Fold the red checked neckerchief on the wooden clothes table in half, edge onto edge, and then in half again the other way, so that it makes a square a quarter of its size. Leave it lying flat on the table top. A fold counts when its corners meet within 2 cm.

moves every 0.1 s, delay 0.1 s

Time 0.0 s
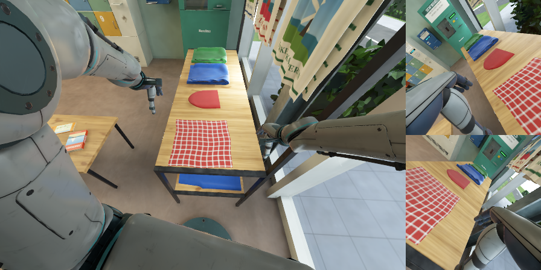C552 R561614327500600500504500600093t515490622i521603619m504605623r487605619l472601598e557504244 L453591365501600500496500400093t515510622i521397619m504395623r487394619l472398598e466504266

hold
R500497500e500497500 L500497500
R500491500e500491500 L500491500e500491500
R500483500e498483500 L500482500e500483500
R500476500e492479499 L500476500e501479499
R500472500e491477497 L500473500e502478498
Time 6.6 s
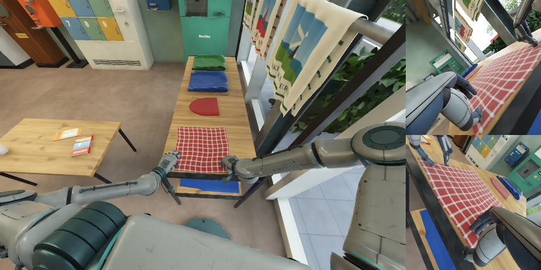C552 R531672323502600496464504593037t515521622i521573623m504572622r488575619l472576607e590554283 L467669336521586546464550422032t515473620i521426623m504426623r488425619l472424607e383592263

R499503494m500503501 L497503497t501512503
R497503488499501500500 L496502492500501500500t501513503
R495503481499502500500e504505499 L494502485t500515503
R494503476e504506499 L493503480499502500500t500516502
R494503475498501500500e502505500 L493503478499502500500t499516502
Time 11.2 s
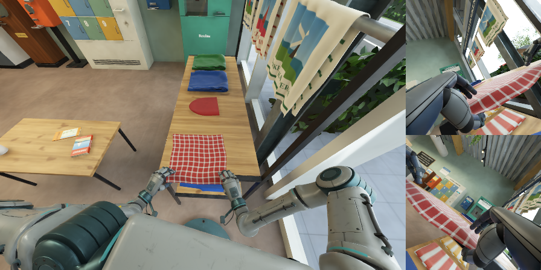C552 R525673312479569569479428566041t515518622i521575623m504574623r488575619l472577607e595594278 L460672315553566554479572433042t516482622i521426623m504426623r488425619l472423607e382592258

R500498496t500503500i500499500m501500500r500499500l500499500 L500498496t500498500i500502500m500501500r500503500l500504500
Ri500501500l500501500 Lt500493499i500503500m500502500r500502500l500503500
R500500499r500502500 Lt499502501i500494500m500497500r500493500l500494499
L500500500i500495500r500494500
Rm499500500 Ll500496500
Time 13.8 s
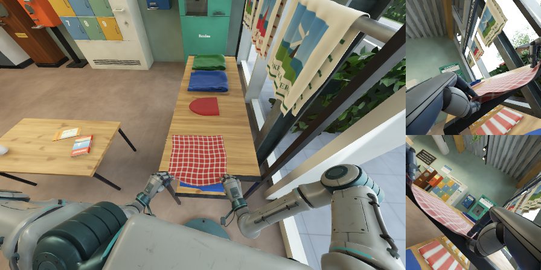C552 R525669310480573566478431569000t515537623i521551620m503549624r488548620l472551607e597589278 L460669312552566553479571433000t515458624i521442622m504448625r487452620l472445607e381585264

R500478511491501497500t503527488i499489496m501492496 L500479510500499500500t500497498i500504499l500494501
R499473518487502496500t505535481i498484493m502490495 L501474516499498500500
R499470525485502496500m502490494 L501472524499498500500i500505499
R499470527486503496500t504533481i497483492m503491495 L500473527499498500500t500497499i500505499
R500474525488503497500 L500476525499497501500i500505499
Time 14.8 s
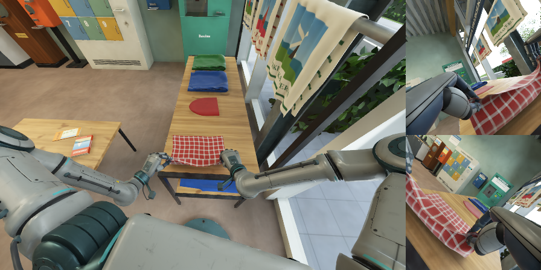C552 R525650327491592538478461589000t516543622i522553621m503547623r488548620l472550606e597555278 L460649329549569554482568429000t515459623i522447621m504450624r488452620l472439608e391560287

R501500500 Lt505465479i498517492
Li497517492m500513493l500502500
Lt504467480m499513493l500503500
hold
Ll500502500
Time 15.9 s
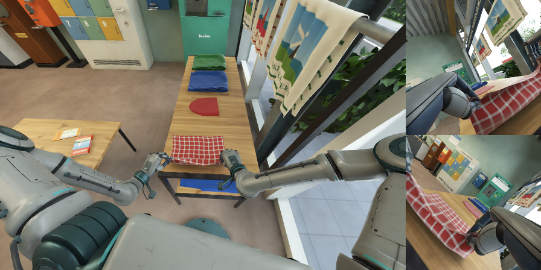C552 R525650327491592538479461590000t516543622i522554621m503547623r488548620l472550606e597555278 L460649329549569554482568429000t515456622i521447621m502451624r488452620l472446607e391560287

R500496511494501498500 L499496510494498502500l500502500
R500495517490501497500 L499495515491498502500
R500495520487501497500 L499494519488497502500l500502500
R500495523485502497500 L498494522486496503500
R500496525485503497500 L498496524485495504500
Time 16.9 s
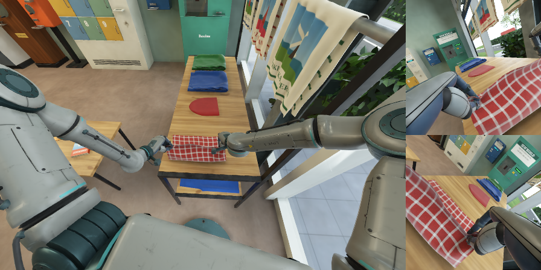C552 R525649346500600502485498599000t517544622i523555621m503547622r488547620l472550606e580541283 L459649347538589524487531406000t515455622i521446621m502451624r488452620l472450606e414534298

R501512521493506499500e485511511 L500511523484495502500t505469481l501501500
R500513522493506499500e484514512 L500513523484496502500
R500514523493506500500e485518512 L499514524483496502500l500501500
R500516525494506500500 L499516526483496502500
R500518526494505500500 L499518527485497501500
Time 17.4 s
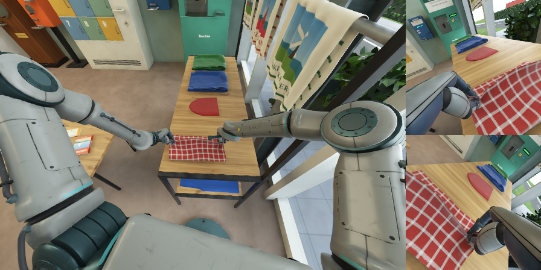C552 R525656357501599488495512599000t517544621i523555621m503546622r488547620l472550606e570548289 L459655358535594498495500400000t515455622i521445621m502451624r488452620l473451606e421534303

R501520526495503500500 L499519527488498501500
R501521525497502500500 L499519526492498501500
R501518522498501500500 L499517521496499501500
R502514516 L499513515
R501511511 L499509511500500500500
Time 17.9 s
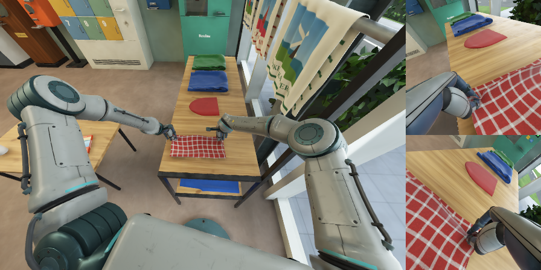C552 R525666370500598479500521598000t517544621i523555621m503546622r488547620l472550606e565565294 L459665371534592481499480402000t516455622i521445621m502451624r488452620l473451606e418548309

R501507508 L499506507
R501503504 L499503503
L499501501
R501500500500500499500
hold
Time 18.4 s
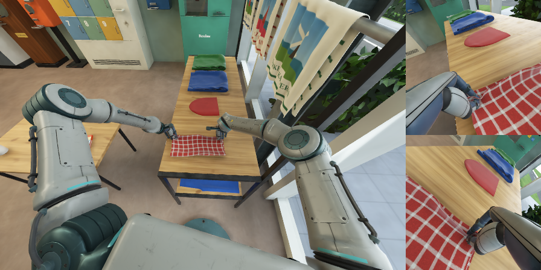C552 R525669374500598479500521598000t517544621i523555621m503546622r488547620l472550606e563571295 L459668375534592481499480402000t516454622i521445621m502451624r488452620l473451606e418553310

hold
hold
L500500502
L500500503
L500500503
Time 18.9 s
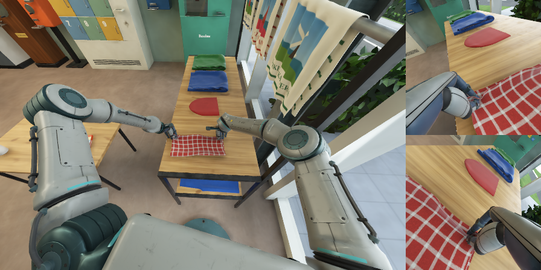C552 R525669374500598479501521598000t517544621i523555621m503546622r488547620l472550606e562571295 L459667376534592481499480402000t516454622i521445621m502451624r488452620l473451606e418553311

Rt503529483i497481492l500499500 L499500503t504470482m503511494
Rt501518489i498488495m501500498r499507501l499505501 L499500503t503482489i499511496m502504497r499494501l498494501
R500499501t499495498i499505501m500515501r499515501l499513502 L499499502t500506499i500494501m501489500r499482501l498482502
R500499502t498478501i500515502m499526502r499522500l500523501 L500498502t500521500i500485502m501480500r499474501l500476502
R500499503t497473502i500516501m500524500r500516499l501519500 L500498503t499525501i500481502m501479500r501484499l501481500
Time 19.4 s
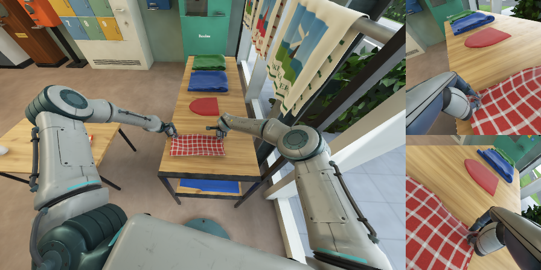C552 R525669374500598479501521598000t517543619i522559622m503554623r487558621l471559608e562571295 L459667377534592481499480402000t516457621i521442622m503445623r486440621l470440608e418554311

R500498504t498481502i499513501m502514500r501508499l501512499 L501498504m501488499
R500498505r501506499l501504500 L500498505t500508500i500494500m501493499r501496499l501495499
R500497506t500499500i499502500r501505500l501500500 L500497506t500502500i500499500
R500495506m500501500l501500500 L500496506
R500492505l500502500 L500493505
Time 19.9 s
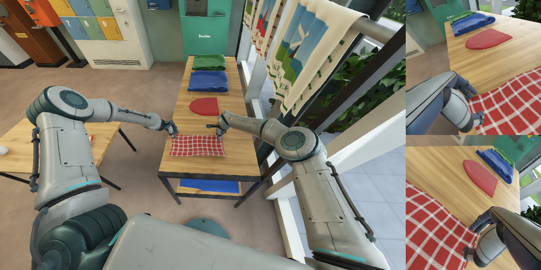C552 R525667377500598479501521598038t515521622i521574623m504574623r488574620l473574608e561573295 L459666380534592481499480402039t515479622i521425623m504426623r488425620l473424607e417555311

R500490504l500502500 L501490504
R500489503501501500500 L501489503501504502500
R500490501503502500500 L501490501503507505500
R500490499505502500500 L502489500505510507500
R500489498506502500500 L503488498506512508500
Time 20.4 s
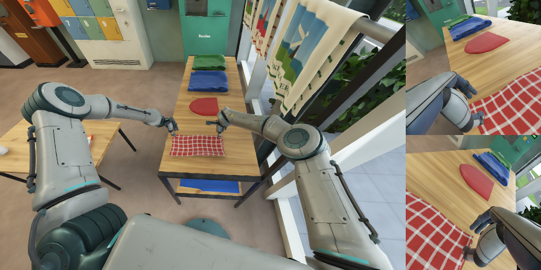C552 R525662378500598482502518598038t515521622i521574623m504574623r488575620l472576607e562570295 L459661381528594481493482402039t515480622i521426623m504426623r488425620l473424607e418552310

R500490497507502500500 L504490496508514507500
R499493495508501500500 L505494494509514506500
R498497494509501499500 L506497493510513504500
R499501493510501499500 L507500492511513503500
R499503492510500500500e492485498 L507503490512513501500
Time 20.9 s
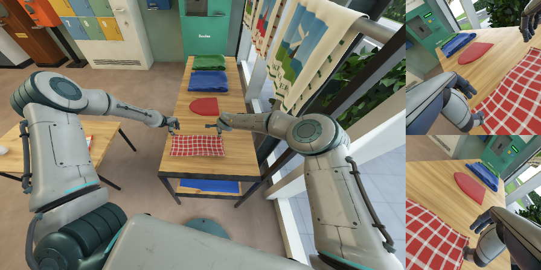C552 R525659377501600497505503600038t515521622i521574623m504574623r488575620l472576607e562560294 L461657379514599492470497405039t515480622i521426623m504426623r488425620l473424607e421545309

R500504491510500500500 L508504489512513500500
R499505490511501499500 L508505488512512499500e501501501
R499505490511501500500 L508506488512512499500e500504502
R499505491511500500500 L509507488511512498500e494509501
R499506492511500500500 L508508488511512497500e489513500
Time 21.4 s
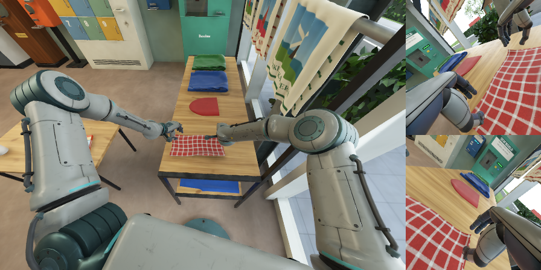C552 R525661372501599517505483598038t515521622i521574623m504574623r488575620l472576607e562556293 L465660374515598512449518416039t515479622i521426623m504426623r488425620l473424607e422545310

R499506493510500499500 L507507490510511497500
R498505493509500499500 L505505491508509497500
R498504494507500500500 L504504493506507498500
R500502496505500500500 L503503495505505498500
R501502498 L502502498
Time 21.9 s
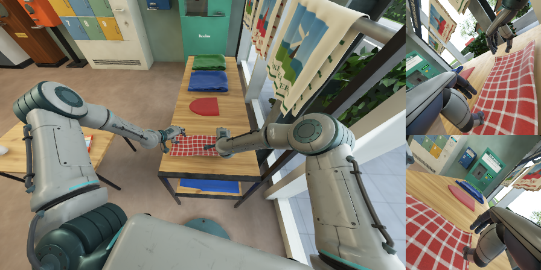C552 R524663369502594533505467594038t515521622i521574623m504574623r488575620l472576607e563559294 L469663369522595524436533430039t515479622i521426623m504426623r488425620l473424607e417551309

R500501500
hold
hold
R495504504499500500500 L495504499
R491509507498500500500 L491509498
R490513507497500500500 L490512498
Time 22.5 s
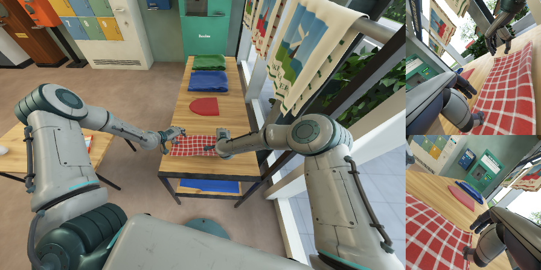C552 R523665370502594533505467594038t515521622i521574623m504574623r488575620l472576607e561561295 L468664369523594525436534431039t515479622i521426623m504426623r488425620l473424607e415553309

R492513505 L493512499
R497510503 L497511499
R500508500 L499508499
R500504500 L500505499
hold
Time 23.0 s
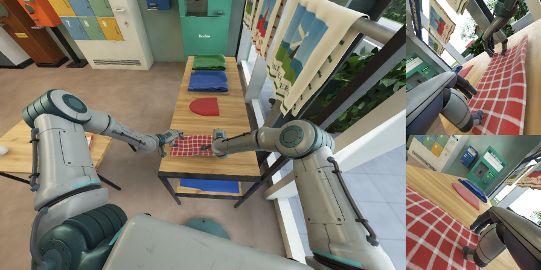C552 R520670372502595531505469595038t515521622i521574623m504574623r488575620l472576607e559566296 L465669368523594525436534431036t514477621i521426623m504426623r488425620l473424607e415557310

hold
Lt502504501
R501503502t501498501
R501503506500499500500 L501503496t502505502
R500503511t501497501 L502503489500501500500t502506502
R499503516500498500500 L504503482500502500500
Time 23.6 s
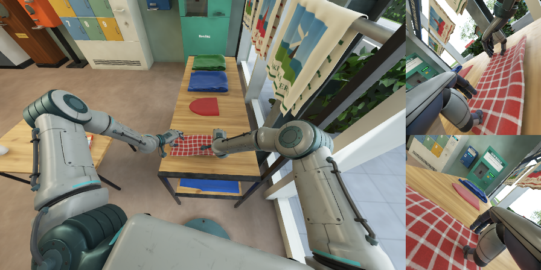C552 R520670374502595531504469595037t515522622i521574623m504574623r488575620l472576607e559567296 L466669367523594525436534431035t514476621i521426623m504426623r488425620l473424607e415556310

R497503519500498500500 L507503476t502508502
R495503522500498500500 L510503471499502500500
R492503522500497500500t501497501 L513503469499502500500t503509502
R489504521500497500500 L516503469500502500500t503509502
R487504518500497500500 L518503470500503500500
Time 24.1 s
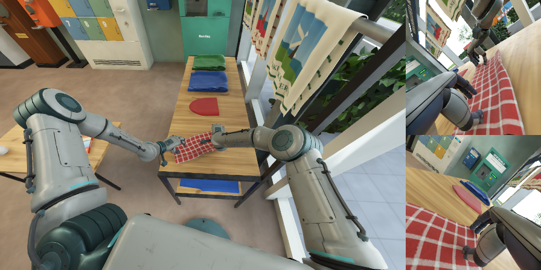C552 R518670383501595531501469595038t515521622i521574623m504574623r488575620l472576607e556571296 L470669355524594525434534433036t514476622i521426623m504426623r488425620l473424607e413554309

R485504514500497500500 L520504472499503499500t503509501e501504502
R484504512501497500500 L522504473499503499500
R482504509501497500500 L523504475t504509501
R481504506500497500500 L525504475500503500500t504509501
R480504502500496500500e494512499 L526504476500503500500
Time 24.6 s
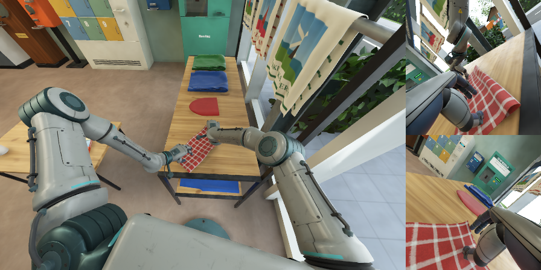C552 R510670390499595531496469595038t514522622i521574623m504574623r488575620l472576607e550577296 L481669340525594524431535436037t514478622i521426623m504426623r488425620l473424607e416555311

R479504498500496500500t503496501e499512499 L525504477499503500500t504509502
R479504494500496501500 L526504476499503500500
R479504490500496501500 L526504476500503499500t505509502
R481504486500496500500 L522504478500503499500
R484504485500497500500e503499500 L516504481499503500500
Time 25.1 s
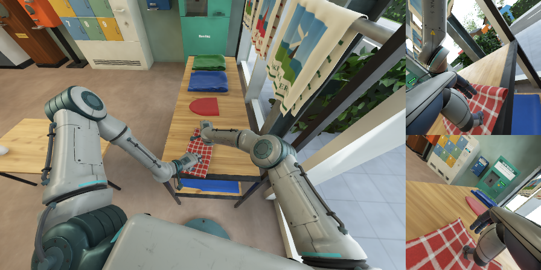C552 R500670388497595530489469595037t515522622i521574623m504574623r488575620l472576607e547580296 L494669328526594522427535440038t514479622i521426623m504426623r488425620l473424607e424557315

R489504487500497500500t502495500e506500500 L511504484499503500500
R494502489t502494500e508499500 L507503487
R497496493 L503497492500501499500t506509501
R499490495t501494501 L500491496500499498500
R503486490500501501500t499499501 L495487498499496495500t503505501
